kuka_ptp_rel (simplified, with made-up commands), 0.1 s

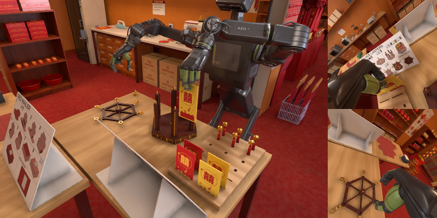R joints 126 66 -117 101 71 -76 66, 523 -399 243, 1 1 -100, 86 -51 0, 52, tips 15 13 124, 24 81 126, 6 80 125, -10 40 66, -21 39 59. L joints 118 27 -101 85 81 -76 63, 588 108 314, 2 1 -100, -100 -7 -2, 0, tips 14 -40 125, 20 -54 125, 4 -56 124, -10 -40 66, -22 -39 60. Torso joints 408. Base. Camera 1169 531 626, -63 -59 -50, -68 73 0

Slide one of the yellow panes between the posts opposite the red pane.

R: PTP_REL {A1 -0.04, A2 -0.01, A3 -0.02, A4 0.03, A5 -0.04, A6 0.03, A7 0.06}
L: PTP_REL {A1 0.65, A2 -4.22, A3 0.10, A4 -1.58, A5 0.22, A6 -1.72, A7 3.53}
